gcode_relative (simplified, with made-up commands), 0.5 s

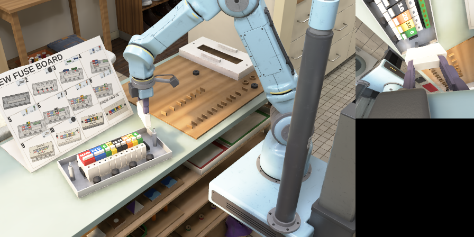R 430 225 164, 0 -2 -100, 91 -41 1, 43. Base. Camera -423 960 948, 56 -58 -59, -72 -69 -1

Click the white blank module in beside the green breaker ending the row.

G91 G1 X-15.3 Y15.9 Z-14.9 A1.2 B0.5 C8.9 S33.8
